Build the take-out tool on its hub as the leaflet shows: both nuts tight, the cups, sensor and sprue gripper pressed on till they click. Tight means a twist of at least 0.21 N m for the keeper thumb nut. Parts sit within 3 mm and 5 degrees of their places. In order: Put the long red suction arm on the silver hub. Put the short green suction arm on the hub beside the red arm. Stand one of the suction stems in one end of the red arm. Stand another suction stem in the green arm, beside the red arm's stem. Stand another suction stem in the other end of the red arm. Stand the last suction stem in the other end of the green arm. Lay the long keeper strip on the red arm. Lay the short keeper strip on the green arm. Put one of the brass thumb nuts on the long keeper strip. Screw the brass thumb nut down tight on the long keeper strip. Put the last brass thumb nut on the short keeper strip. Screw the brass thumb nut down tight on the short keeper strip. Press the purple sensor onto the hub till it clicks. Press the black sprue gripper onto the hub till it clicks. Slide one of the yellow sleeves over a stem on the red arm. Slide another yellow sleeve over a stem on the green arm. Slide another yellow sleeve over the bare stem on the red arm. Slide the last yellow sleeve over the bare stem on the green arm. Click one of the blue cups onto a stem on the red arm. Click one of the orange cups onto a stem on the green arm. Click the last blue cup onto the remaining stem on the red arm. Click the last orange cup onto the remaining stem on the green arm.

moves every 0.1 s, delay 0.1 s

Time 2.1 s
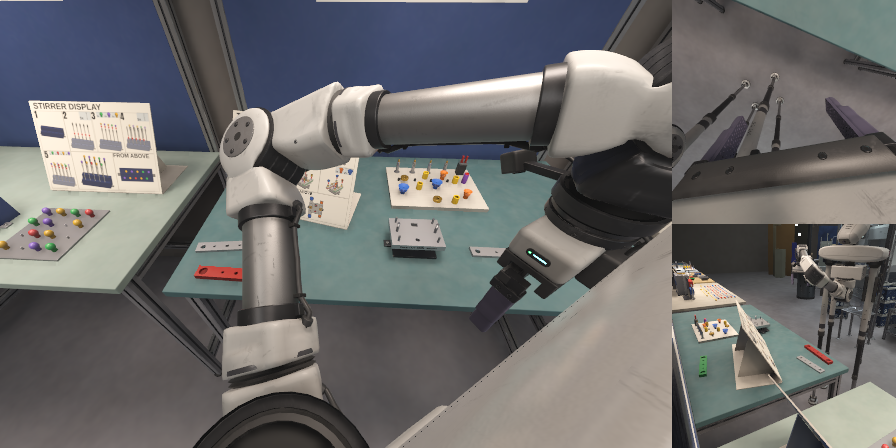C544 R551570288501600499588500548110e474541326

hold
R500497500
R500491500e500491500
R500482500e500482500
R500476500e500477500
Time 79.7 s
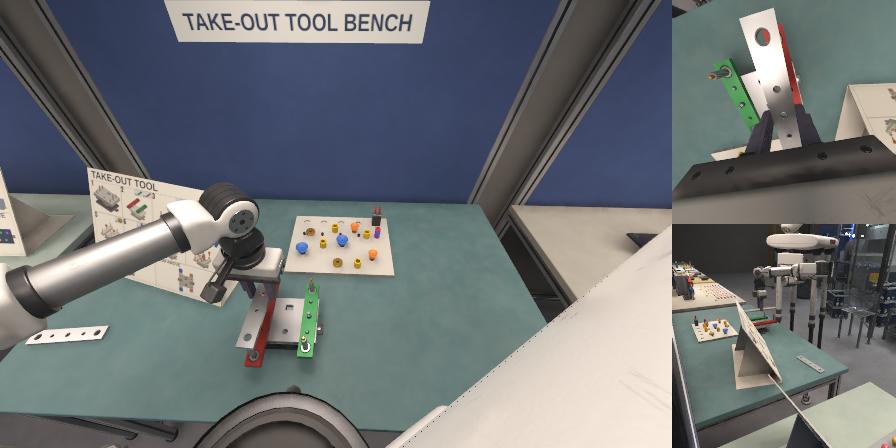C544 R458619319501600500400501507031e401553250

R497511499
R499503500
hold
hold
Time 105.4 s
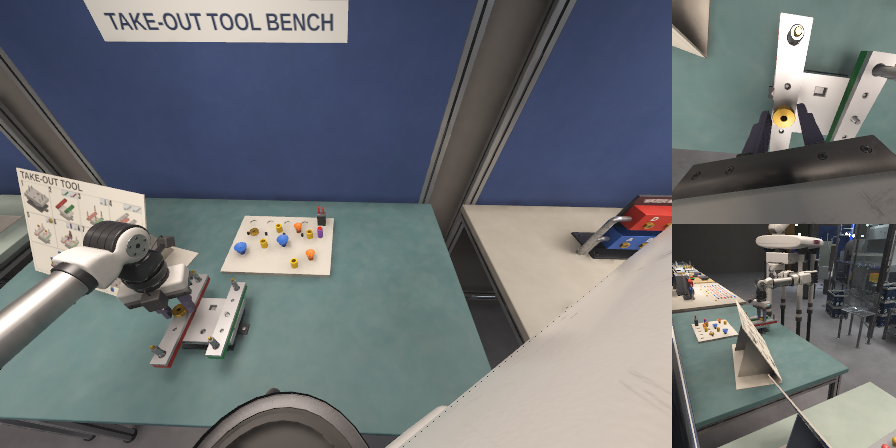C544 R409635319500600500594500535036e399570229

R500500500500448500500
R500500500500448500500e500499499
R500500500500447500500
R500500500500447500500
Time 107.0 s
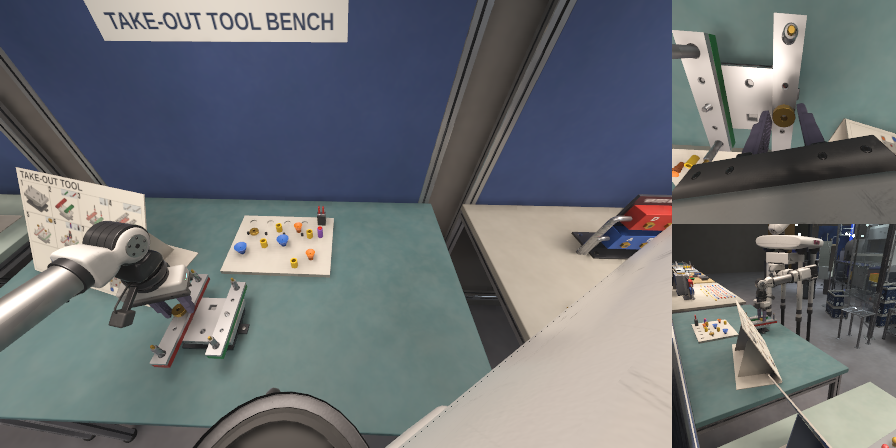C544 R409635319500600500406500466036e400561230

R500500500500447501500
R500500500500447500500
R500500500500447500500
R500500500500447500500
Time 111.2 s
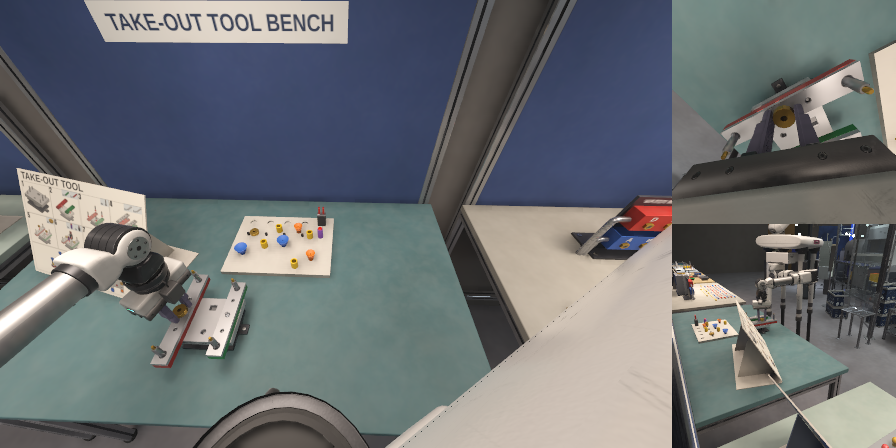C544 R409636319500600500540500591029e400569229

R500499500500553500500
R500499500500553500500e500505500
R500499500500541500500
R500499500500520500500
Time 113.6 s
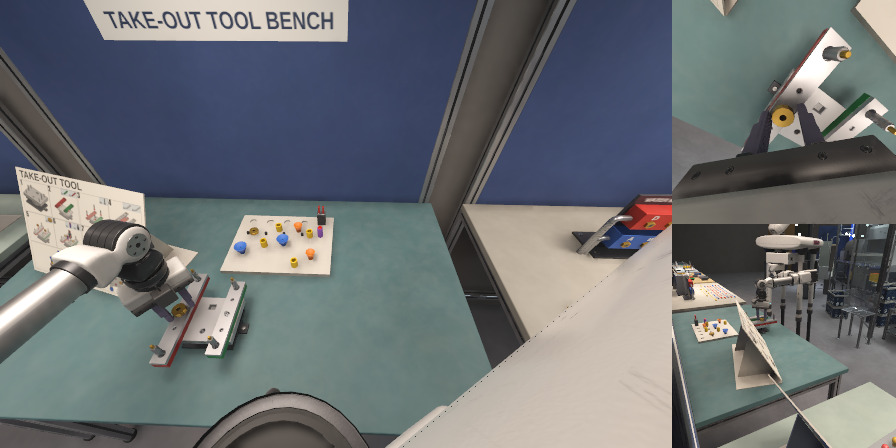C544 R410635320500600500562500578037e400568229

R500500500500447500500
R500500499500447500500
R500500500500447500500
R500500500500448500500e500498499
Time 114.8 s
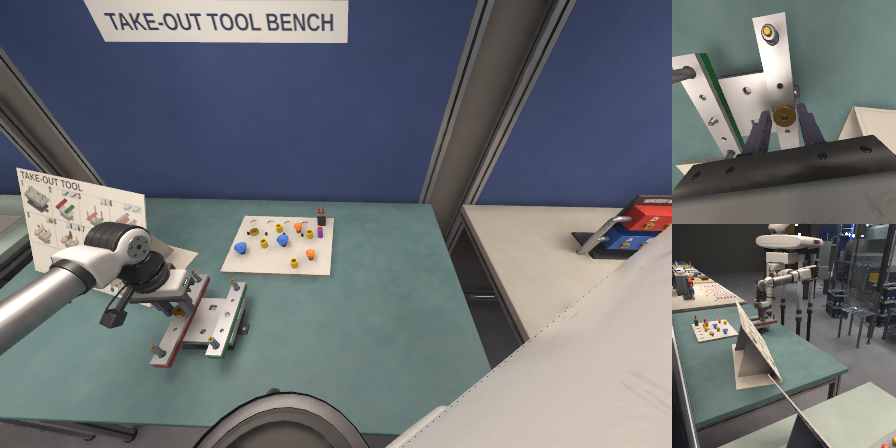C544 R409635319500600500401500486037e400563230

R500500500500447500500
R500500500500447500500
R500499500500447500500
R500500500500448500500e501493502
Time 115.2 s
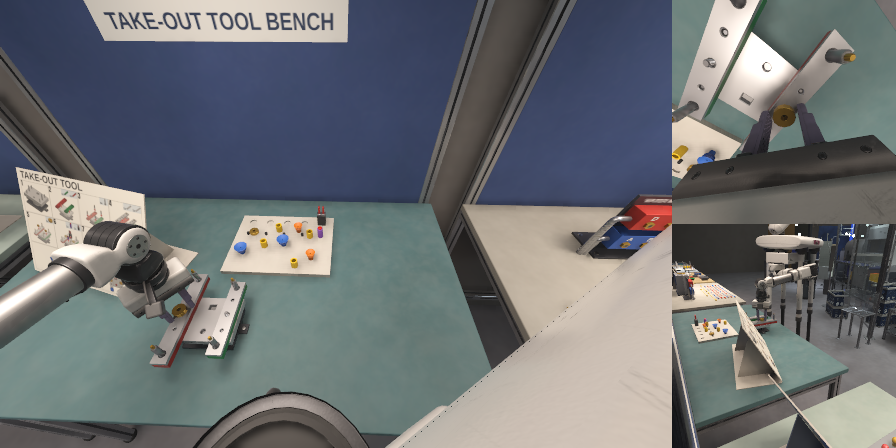C544 R409635319500600500441500419037e401559230

R500500500500448500500
R500500500500447500500
R500500500500447500500e502492502
R500500500500447500500
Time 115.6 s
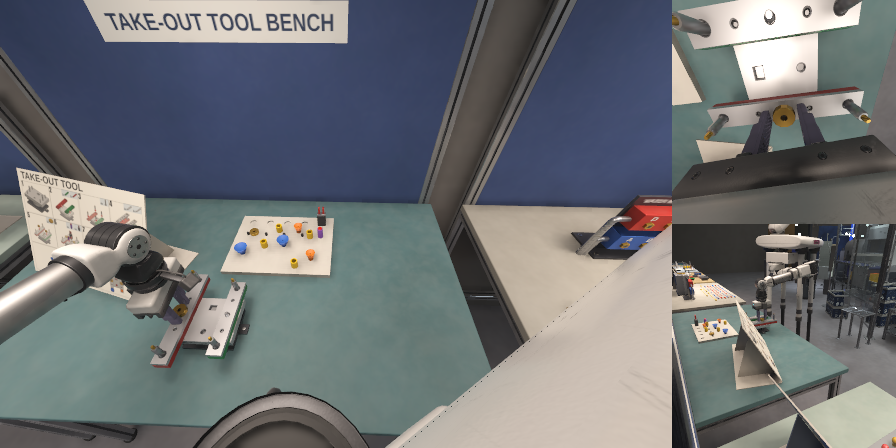C544 R409635319500600500516500401037e401556231

R500500500500459500500
R500500500500481500500
hold
hold
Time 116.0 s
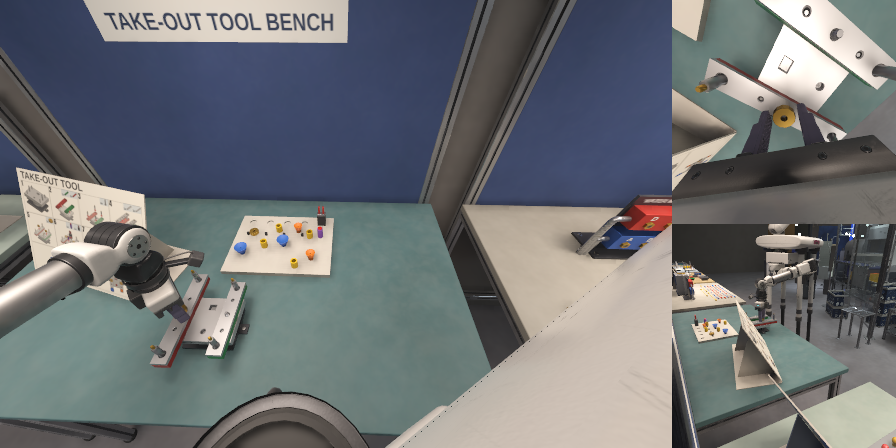C544 R409635320500600500567500426037e402553231

R500500500500500500500
hold
R500500500500500500464
hold
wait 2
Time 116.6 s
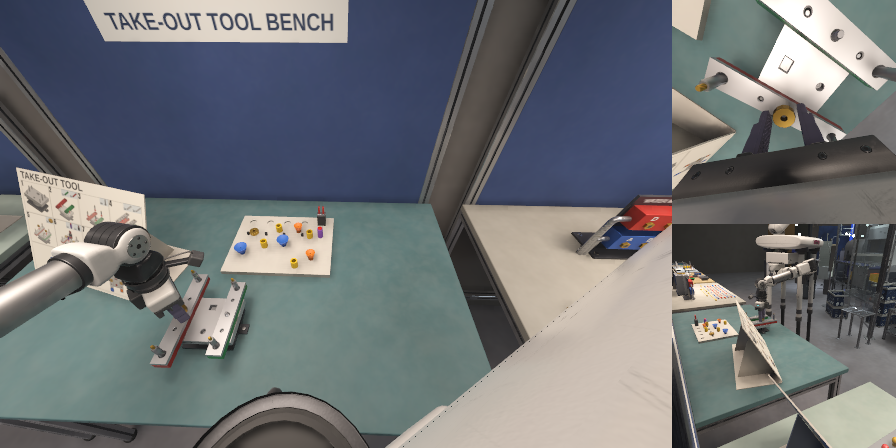C544 R409635319500600500567500426030e402553231

hold
hold
R500500500500512500500
R500500500500533500500
R500500500500547500500e497512497
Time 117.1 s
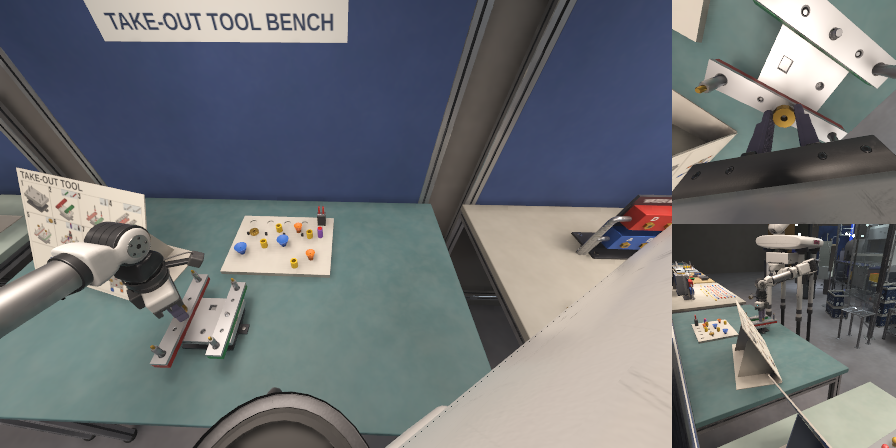C544 R409635319500600500562500421029e402554231

R500500500500552500500
R500500500500553500500
R500500500500553500500
R500500500500553500500
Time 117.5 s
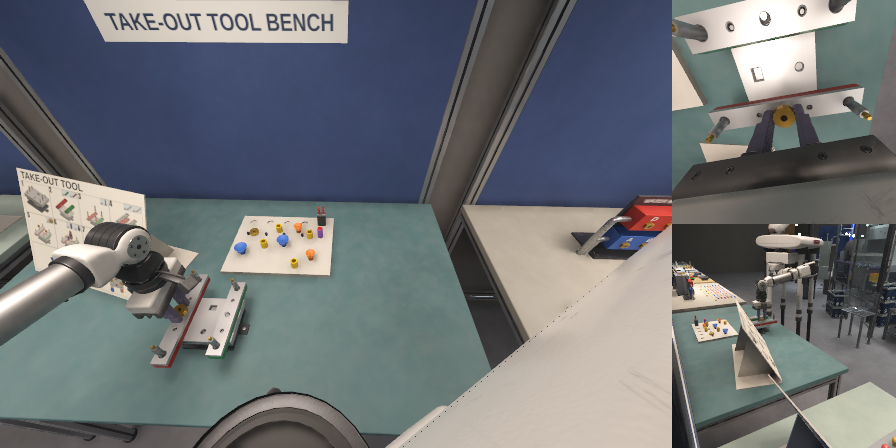C544 R409636319500600500492500400029e401558230

R500500500500552500500
R500500500500552500500
R500500501500553500500
R500500501500553500500
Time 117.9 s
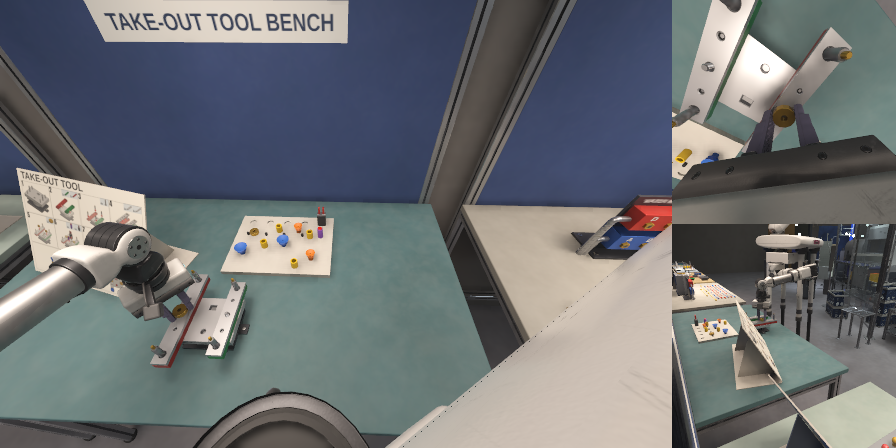C544 R409636319500600500423500436029e401561230

R500500501500553500500
R500499501500553500500
R500499501500553500500
R500499501500552500500
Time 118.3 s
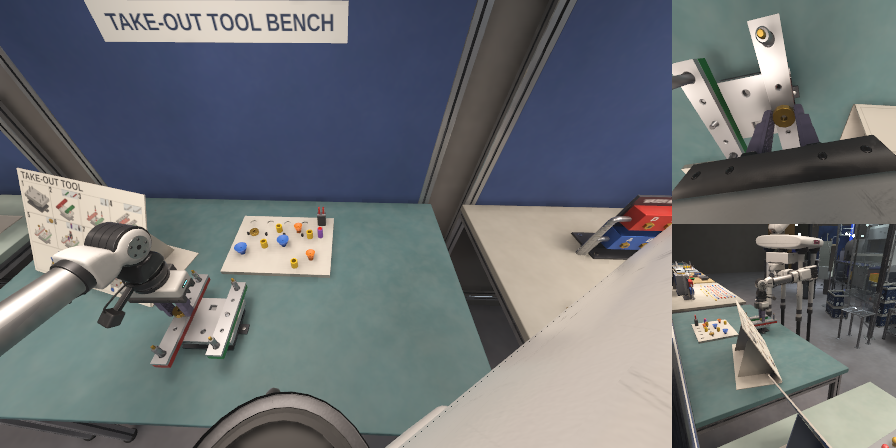C544 R409636319500600500400500510029e400564230

R500499501500552500500
R500499501500553500500e499508500
R501499501500553500500
R501499501500553499500
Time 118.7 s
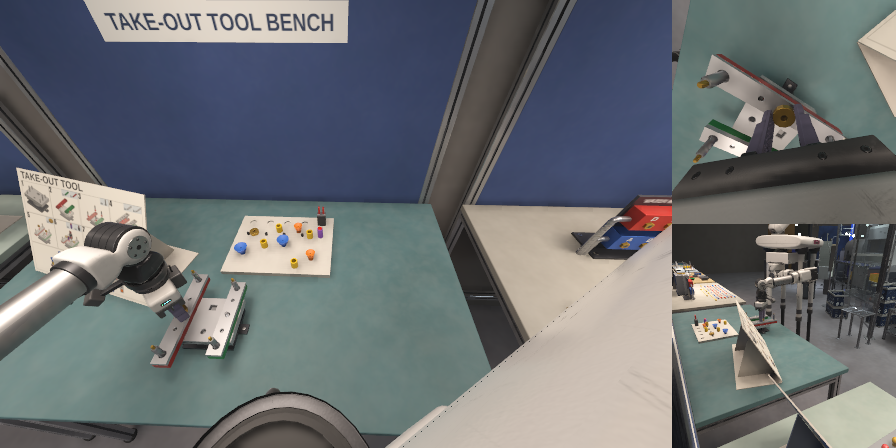C544 R409636319500600500437500578029e400566229

R501499501500553499500
R501499500500553500500
R501499500500553500500
R501499500500552500500
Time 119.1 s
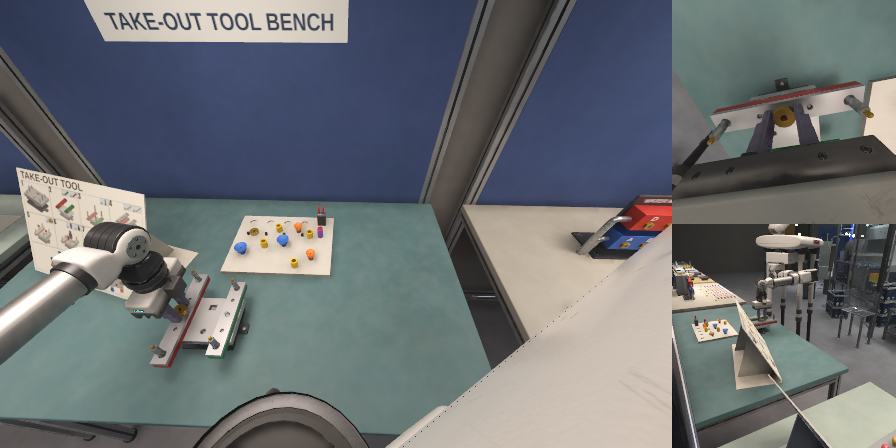C544 R409636319500600500512500599029e400568229

R501499500500552500500
R501499500500553500500
R501499500500553500500
R500499500500541500500
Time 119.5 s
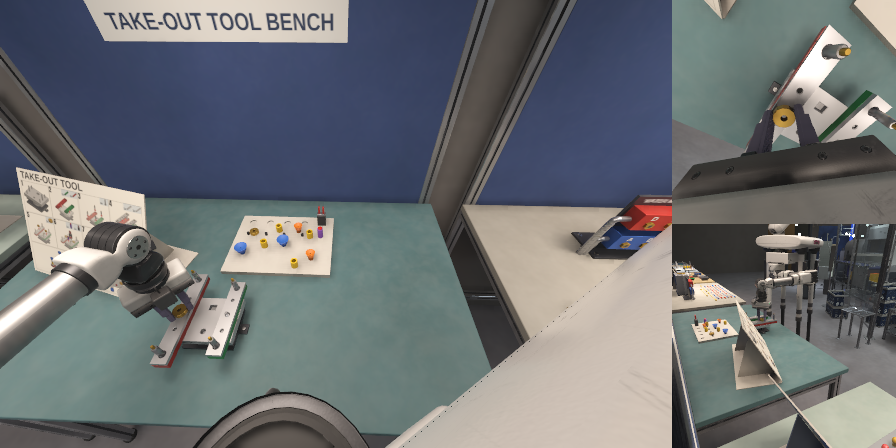C544 R409636319500600500579500562029e400570229

R500499500500520500500
hold
hold
R500499500500500500510
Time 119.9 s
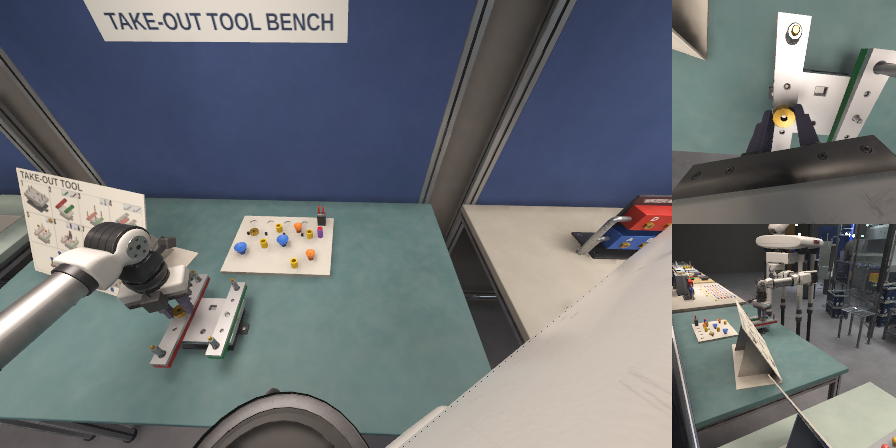C544 R409636319500600500596500528029e399570229

R500499500500500500507
hold
hold
R500500500499496500500
R500500500500478500500
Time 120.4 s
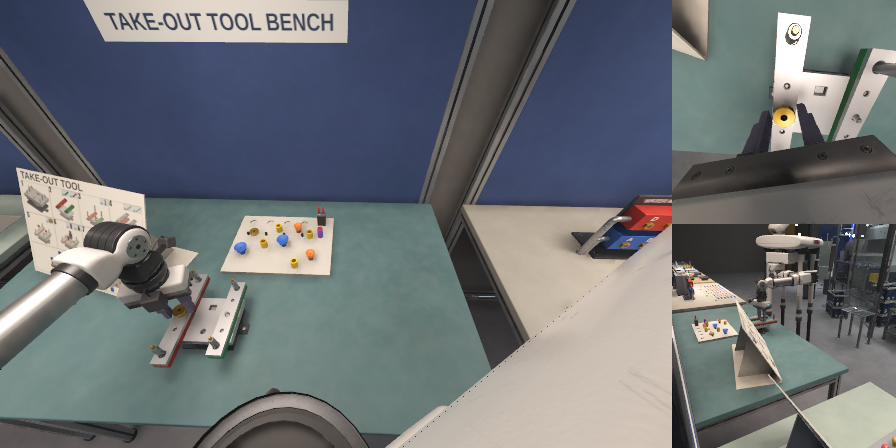C544 R409635319500600500596500528036e399570229

R501500500500458500500e500500501
R501500500500449500500
R500501500500447500500
R500501500500447500500
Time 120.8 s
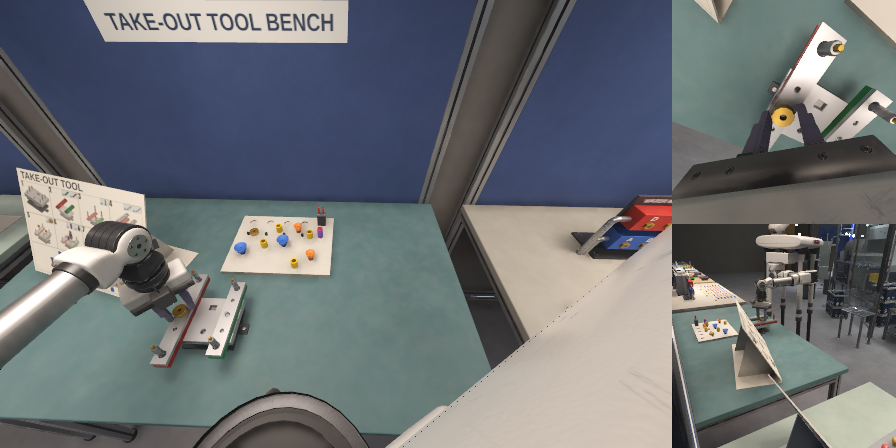C544 R410635319500600500569500572036e399570229

R500500500500447500500
R500499500500447500500
R500499500500448500500
R500500500500448500500e500499499
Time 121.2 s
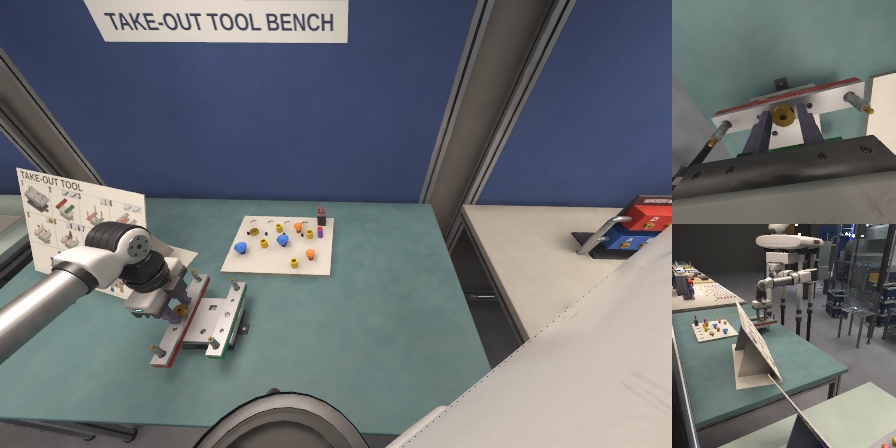C544 R409636319500600500496500600036e400568229

R500500500501447500500
R500500500501447500500
R500500500500447500500
R500500500500447500500
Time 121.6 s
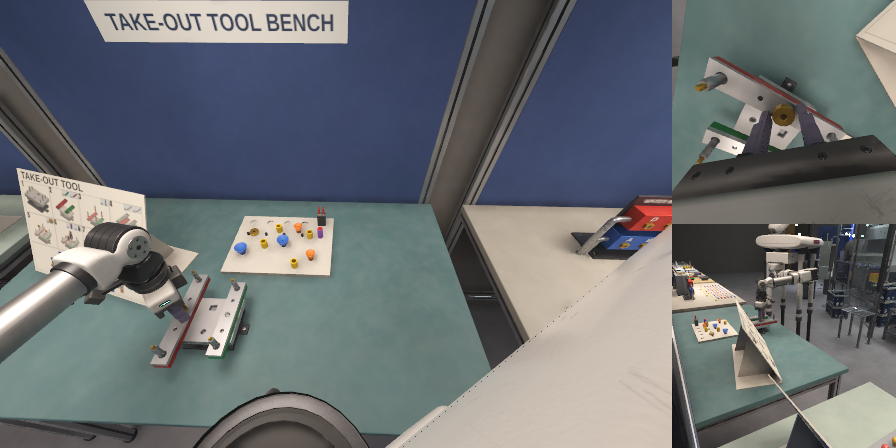C544 R409636319500600501426500567036e400567229

R500500500500447500500
R500500499500448500500
R500500500500448500500
R500500500500447500500
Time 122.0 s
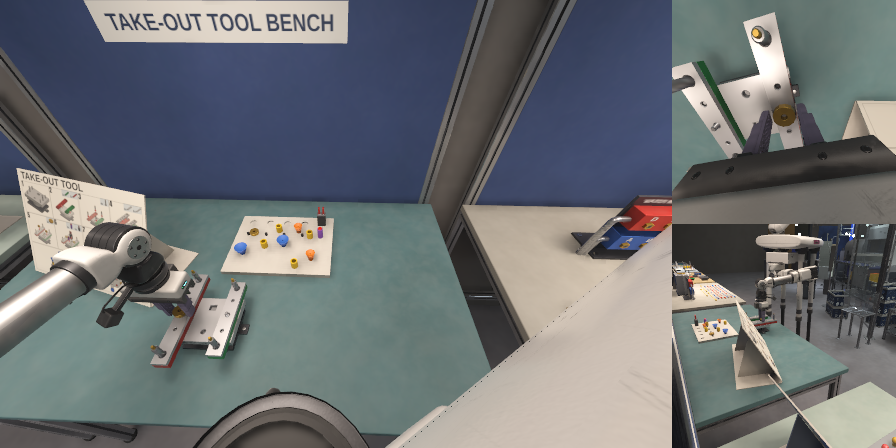C544 R409636319500600500400500495036e400564229

R500500500500447500500e501495502
R500500500500447500500
R500500500500447500500
R500500500500447500500
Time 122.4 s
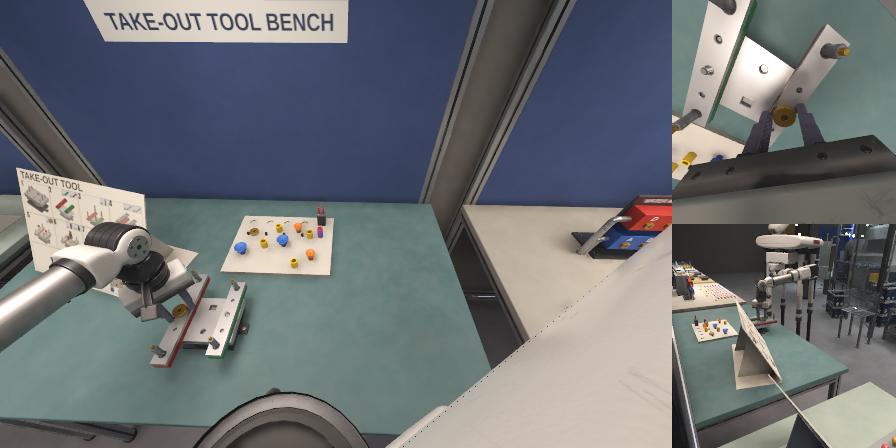C544 R409636319500600500434500425036e401561230

R500500500500448500500e501495501
R500500500500448500500
R500500500500447500500
R500500500500447500500
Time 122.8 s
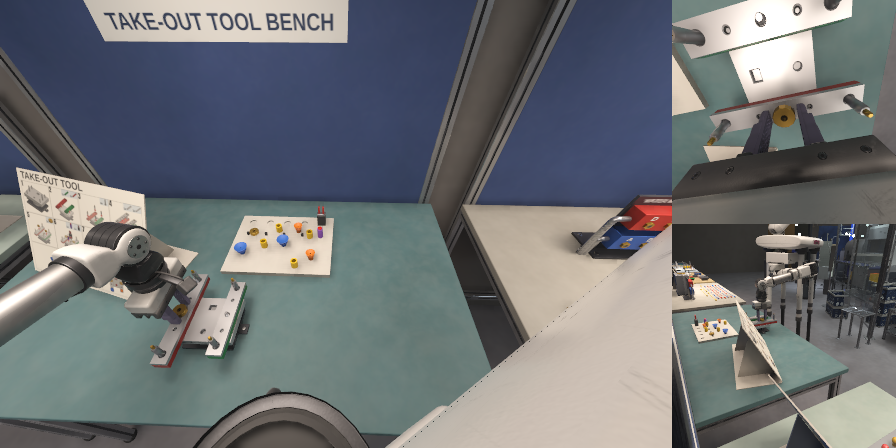C544 R409635319500600500507500400036e401558230

R500500500500451500500
R500500500500469500500
R500500500
hold
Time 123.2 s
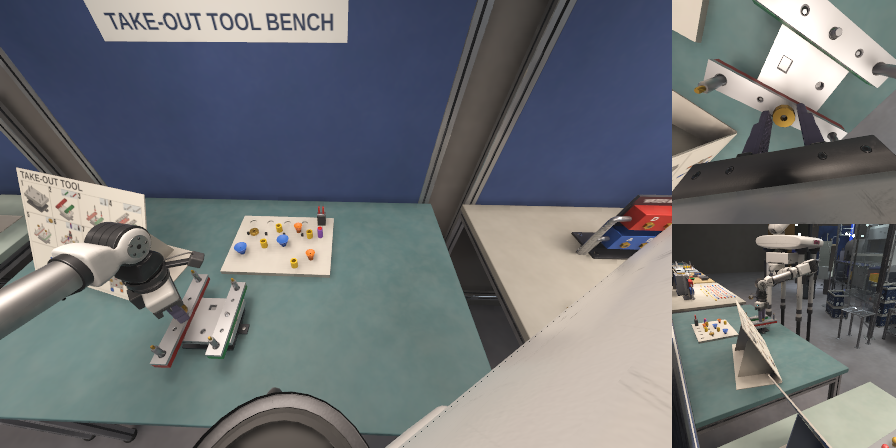C544 R409635319500600500567500426036e402554231

hold
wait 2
R500501500
hold
hold
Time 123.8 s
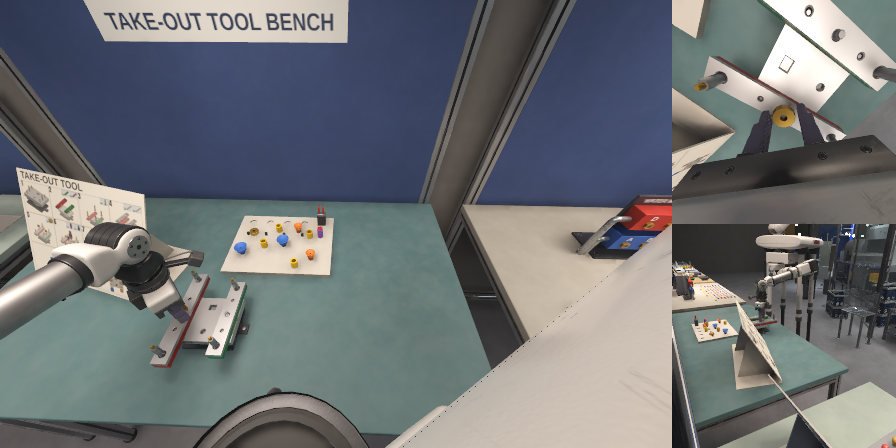C544 R409636319500600500568500426036e402554231

hold
R500500500499500500464
hold
hold
hold
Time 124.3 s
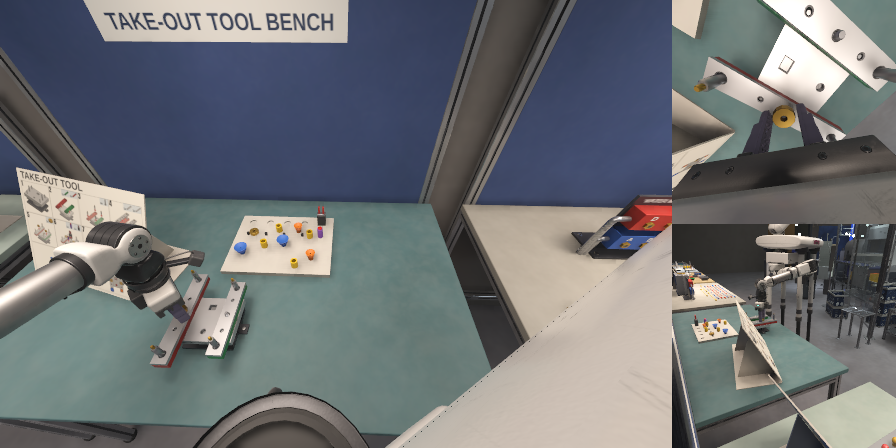C544 R409636319500600499568500426030e402554232

hold
hold
R500500500500512500500
R500500500500533500500
R500500500501547500500
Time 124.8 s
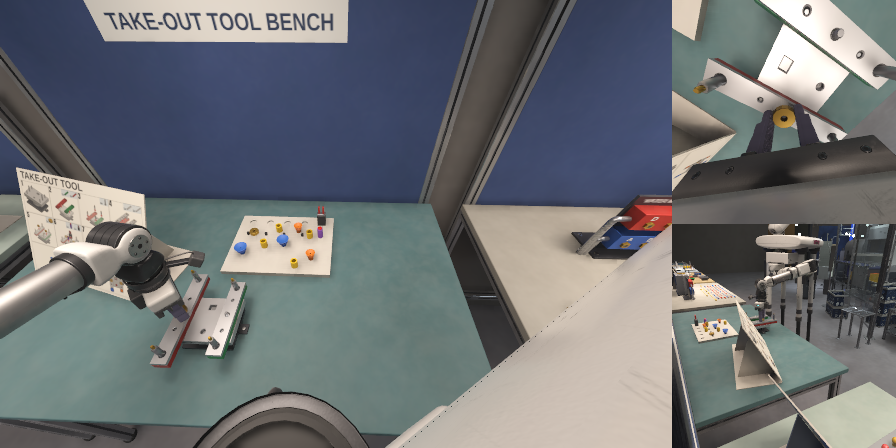C544 R409636319500600499562500422029e402554232

R500500500501552500500e498511496
R500500500500553500500
R500500500500553500500
R500500500500553500500
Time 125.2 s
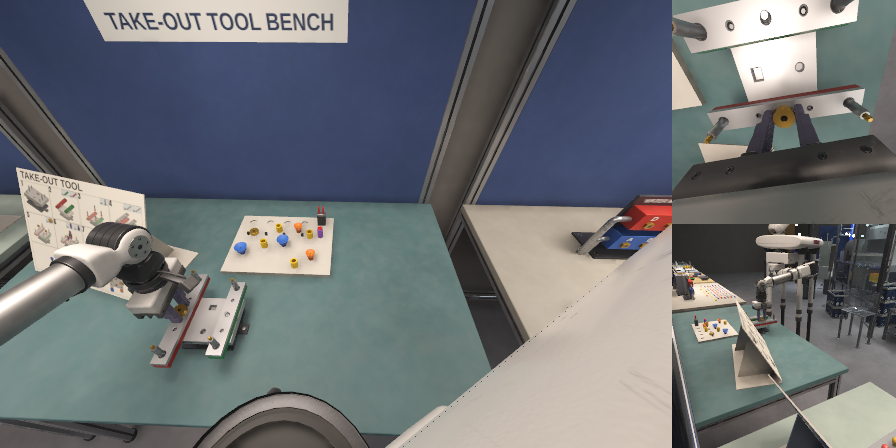C544 R409636319500600500493500400029e401558231

R500500500500553500500
R500500500500553499500
R500500501500553499500
R500500501500552500500
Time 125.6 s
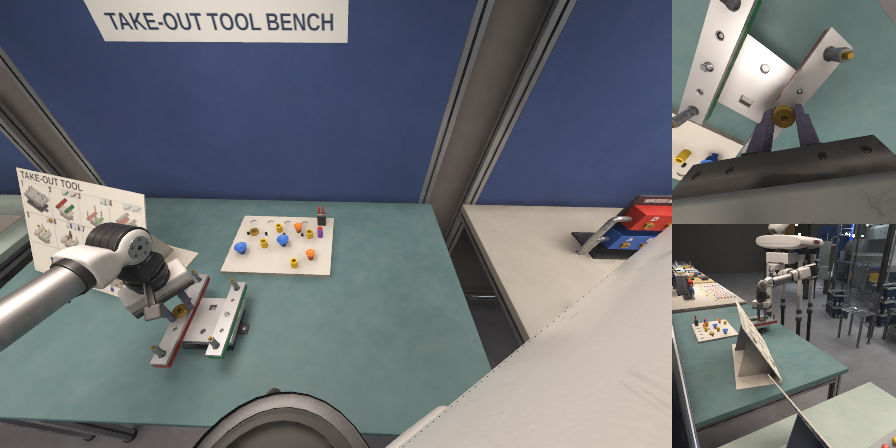C544 R409636319500600500423500436029e401561230

R500500501500552500500e498511497
R500500501500553500500
R500500501500553500500
R500500501500553499500
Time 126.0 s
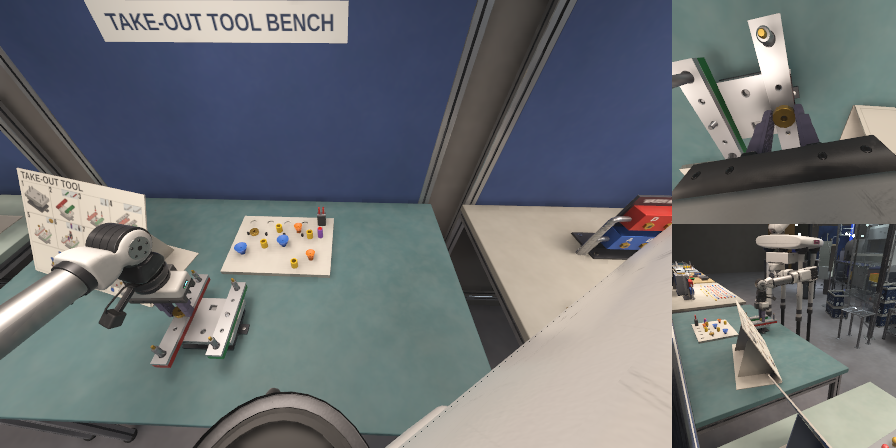C544 R409636319500600500400500509029e400565230

R500500501500553499500
R501500501500553499500
R501500501500553499500
R501500501500553499500
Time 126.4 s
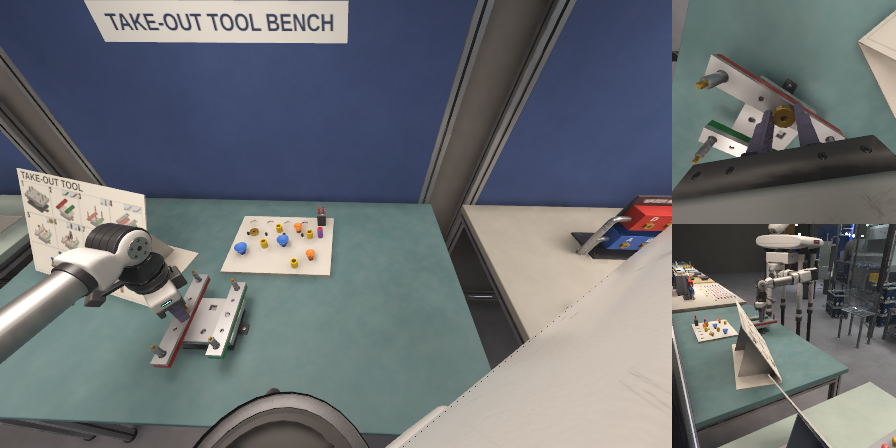C544 R409636319500600500437500578029e400567229

R501500501500553500500
R501500500500553500500
R501500500499553500500
R501500500499553500500
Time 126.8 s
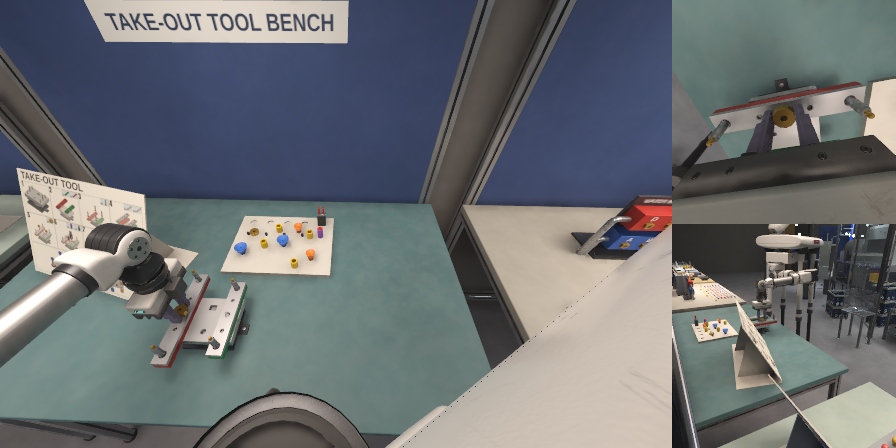C544 R409636319500600500512500599029e400569229

R501500500499553500500
R501499500499553500500
R501499500499553500500
R500499500499541500500e499506500
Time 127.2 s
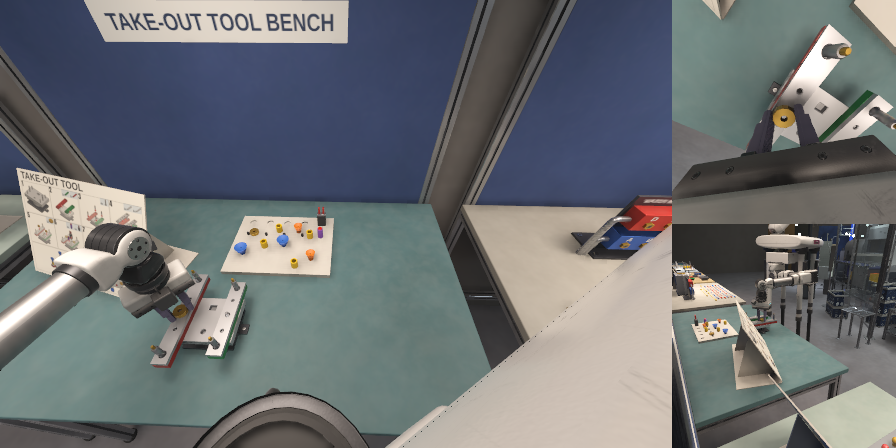C544 R409636319500600500579500561029e400570229

R500499500500519500500
R500499500500505500500
hold
hold
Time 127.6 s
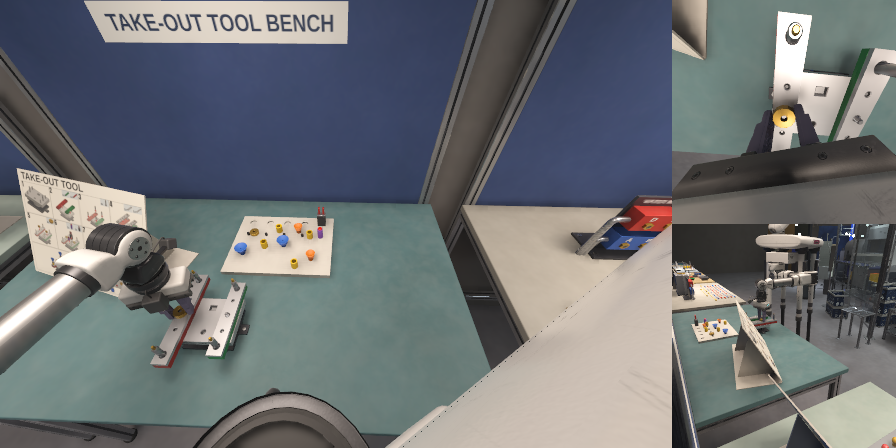C544 R409637319500600500596500528029e399572229

R500499500500500500510
R500499500500500500507
hold
hold
R500500500500488500500
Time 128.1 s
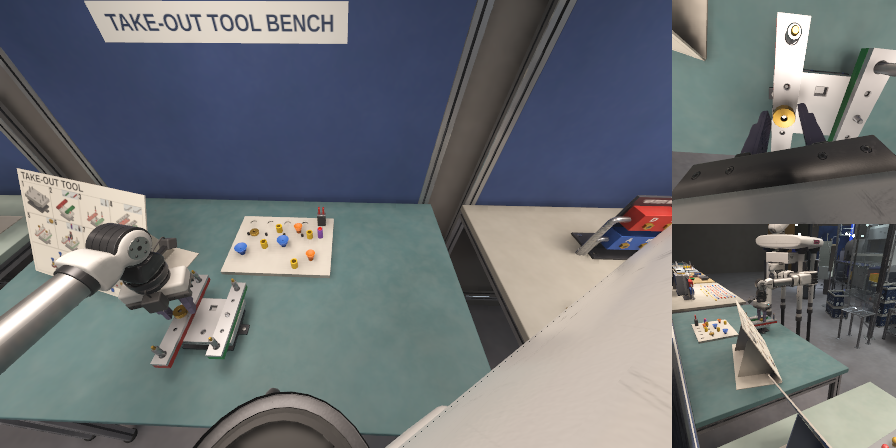C544 R409636319500600500596500528039e399572229

R500501500500467500500
R501501500500452500500
R501500500500447500500
R500500500500447500500
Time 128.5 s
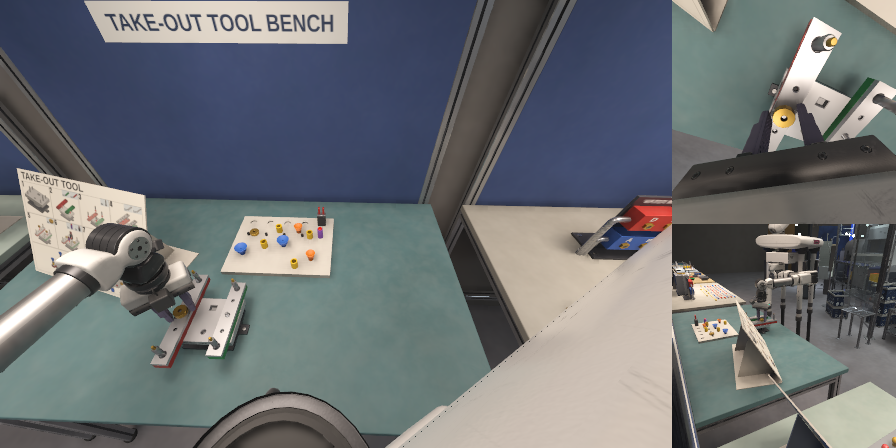C544 R409637319500600500576500565036e399571229

R500500500500448500500
R500500500500448500500
R500500500500447500500
R500500500500447500500
